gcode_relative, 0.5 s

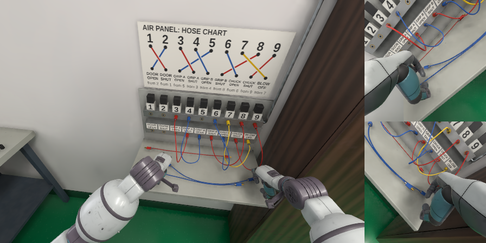R 800 -239 38, 18 -6 -98, 76 64 10, 9, tips 24 37 133, 27 79 135, 9 54 91. L 633 169 38, 6 18 -98, -97 -23 -10, 8, tips 24 -38 134, 27 -79 136, 9 -54 88. Base. Camera 276 -102 708, 70 35 -63, 48 -88 4

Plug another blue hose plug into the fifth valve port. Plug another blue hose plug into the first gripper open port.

T1 G91 G1 X35.0 Y14.9 Z-5.8 A0.0 B0.0 C0.0 S14.0
T1 M100 (thumb) 0.2 0.9 0.6
T1 M100 (index) -0.6 -1.0 0.0
T2 G91 G1 X39.7 Y16.2 Z-5.8 A0.0 B0.0 C0.0 S12.6
T2 M100 (thumb) -0.4 -1.0 -0.1
T2 M100 (middle) 0.0 0.1 5.4
